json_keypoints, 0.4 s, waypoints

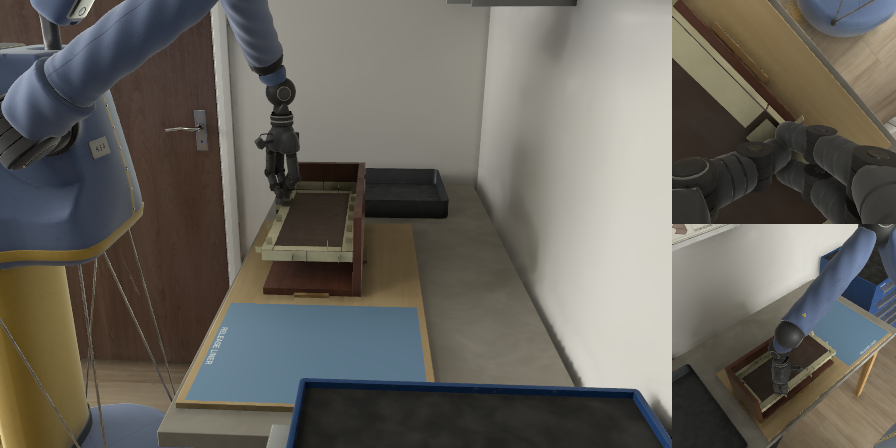R 566 139 158, 0 0 -100, -69 73 0, 0, tips 0 -6 175, 15 3 176, -15 4 176. Base. Camera 815 -1462 649, -6 94 -34, 100 7 0
{"arm": {"points": [565.5, 139.0, 277.8, 572.9, 132.2, 157.8, 559.1, 146.7, 157.8], "thumb": [0.0, -6.1, 175.0], "index": [15.2, 2.7, 176.0], "middle": [-15.2, 4.0, 176.1]}, "base": [0.0, 0.0, 0.000]}

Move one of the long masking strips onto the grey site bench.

{"arm": {"points": [564.7, 152.8, 298.6, 572.0, 146.1, 178.6, 558.3, 160.6, 178.6], "thumb": [0.0, 4.4, 170.0], "index": [15.2, -2.8, 173.4], "middle": [-15.2, -3.4, 173.6]}, "base": [-0.1, 0.0, 0.000]}
